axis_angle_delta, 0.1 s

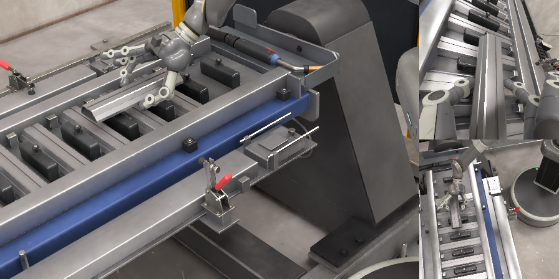R 728 -382 82, 69 30 -66, 64 -67 37, 60, tips 0 -43 176, 30 120 161, 0 40 178, -30 119 162. Camera 404 1099 943, 8 -82 -56, -100 -6 -6

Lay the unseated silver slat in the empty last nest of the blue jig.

position: 0.0 0.0 0.0; gripper: 4.3; thumb: 0.0 2.0 -0.5; index: 0.0 -0.7 0.5; middle: 0.0 -3.4 -1.0; ring: 0.0 -0.6 0.4
